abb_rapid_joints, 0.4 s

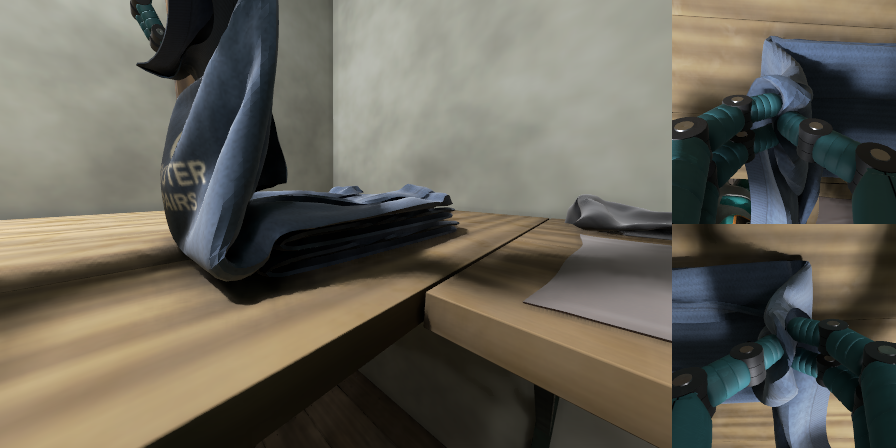R joints 150 39 -62 94 123 -108 -28, 362 35 1070, 0 0 -100, -58 82 0, 1, tips 0 -8 142, 12 10 144, -12 10 145. L joints 148 62 -80 78 -65 111 -2, 534 167 1068, 0 0 -100, 58 -82 0, 0, tips 0 4 141, 12 -9 145, -12 -8 145. Torso joints 316. Base. Head -5 10. Camera 180 -8 894, 98 -9 -17, -9 -100 0
T_ROB_R: MoveAbsJ [149.9,39.4,-62.5,93.8,123.3,-108.0,-28.0], vmax, fine, tool0;
T_ROB_R: g_MoveTo 1.2;
T_ROB_R: Set_thumb [0.0,-8.2,142.1];
T_ROB_R: Set_index [11.5,10.2,144.2];
T_ROB_R: Set_middle [-11.5,9.9,144.7];
T_ROB_L: MoveAbsJ [147.8,62.2,-79.5,77.7,-64.7,111.2,-2.3], vmax, fine, tool0;
T_ROB_L: g_MoveTo 0.0;
T_ROB_L: Set_thumb [0.0,4.4,141.2];
T_ROB_L: Set_index [11.5,-9.1,144.9];
T_ROB_L: Set_middle [-11.5,-7.9,144.9];
Set_torso [315.6];
Set_base [0.0,0.0,0.0];
Set_head [-5.0,9.9];

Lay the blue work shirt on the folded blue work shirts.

T_ROB_R: MoveAbsJ [149.3,40.5,-62.3,94.2,123.1,-108.4,-28.8], vmax, fine, tool0;
T_ROB_R: g_MoveTo 0.0;
T_ROB_R: Set_thumb [0.0,14.8,128.1];
T_ROB_R: Set_index [11.5,-8.6,135.1];
T_ROB_R: Set_middle [-11.5,-9.5,135.5];
T_ROB_L: MoveAbsJ [147.8,60.4,-79.7,75.7,-65.2,111.2,-2.6], vmax, fine, tool0;
T_ROB_L: Set_thumb [0.0,-16.5,128.0];
T_ROB_L: Set_index [11.5,10.5,134.7];
T_ROB_L: Set_middle [-11.5,11.9,134.7];
